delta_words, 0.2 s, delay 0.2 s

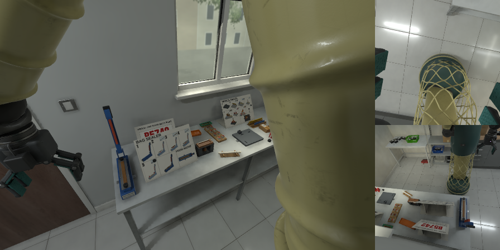R -360 340 247, 0 100 0, 93 0 36, 112. Base. Head -21 33. Camera 871, 0 54 84, 100 0 0

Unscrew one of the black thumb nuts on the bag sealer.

R right 0 open 1 B522500501
